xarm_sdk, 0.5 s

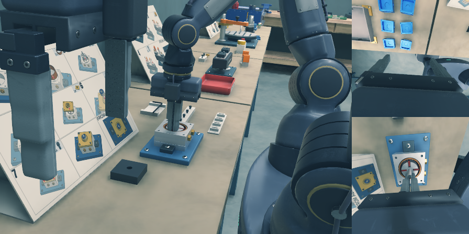R 371 -151 66, 0 1 -100, -100 -2 0, 3. L 303 385 283, 0 0 -100, 0 -100 0, 110. Base. Camera 167 624 402, 23 -90 -36, -96 -27 7
right.set_servo_cartesian([370.8, -150.9, 66.4, -179.9, 0.4, -88.6])
right.set_gripper_position(23)
left.set_servo_cartesian([303.1, 385.2, 283.3, 180.0, 0.1, 0.0])
left.set_gripper_position(850)
base.move(0.0, 0.0, 0.0)

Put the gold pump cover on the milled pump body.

right.set_servo_cartesian([370.9, -150.6, 67.0, -179.9, 0.4, -88.6])
right.set_gripper_position(139)
left.set_servo_cartesian([303.3, 385.3, 283.2, 180.0, 0.1, 0.0])
base.move(0.2, 0.2, 0.0)
